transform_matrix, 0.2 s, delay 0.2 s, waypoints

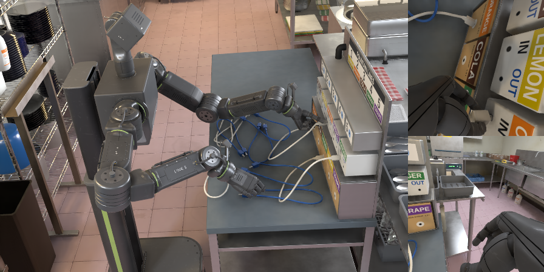R 469 -335 211, 37 44 -82, 77 -64 0, 18, tips 12 18 105, 13 60 105, 6 37 62, -8 34 55, -18 33 50. L 737 38 194, 92 -36 -15, -1 -41 91, 4, tips 9 -28 104, 13 -52 106, 6 -37 53, -9 -36 46, -18 -36 42. Base. Camera 411 -1484 1178, -6 83 -55, 100 2 -9
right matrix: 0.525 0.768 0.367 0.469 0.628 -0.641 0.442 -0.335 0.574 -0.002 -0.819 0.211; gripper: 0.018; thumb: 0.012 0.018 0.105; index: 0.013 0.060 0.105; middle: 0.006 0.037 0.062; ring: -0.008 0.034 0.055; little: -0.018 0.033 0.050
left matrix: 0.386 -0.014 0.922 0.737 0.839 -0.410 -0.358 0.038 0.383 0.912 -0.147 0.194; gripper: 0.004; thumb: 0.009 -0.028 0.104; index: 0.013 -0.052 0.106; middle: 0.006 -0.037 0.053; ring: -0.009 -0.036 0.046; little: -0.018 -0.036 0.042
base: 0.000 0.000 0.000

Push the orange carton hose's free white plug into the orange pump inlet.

right matrix: 0.529 0.765 0.368 0.469 0.628 -0.644 0.437 -0.335 0.571 0.000 -0.821 0.211; gripper: 0.016; thumb: 0.013 0.019 0.104
left matrix: 0.325 -0.012 0.946 0.738 0.861 -0.410 -0.301 0.037 0.391 0.912 -0.123 0.195; gripper: 0.000; thumb: 0.015 -0.050 0.095; index: 0.017 -0.027 0.095; ring: -0.008 -0.035 0.047; little: -0.018 -0.035 0.043
